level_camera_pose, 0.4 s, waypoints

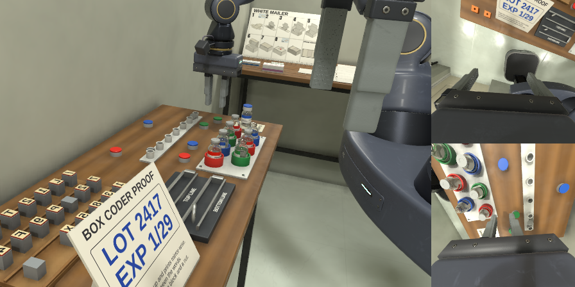R 22 262 908, 2 100 2, -93 2 36, 27. L 108 70 301, 0 100 0, 4 0 100, 110. Camera 353, 3 38 92, 100 -9 0
R506566477502600502407502536027 L527518325500600500504500600110

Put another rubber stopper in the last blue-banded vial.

R491568498517591539408500540027
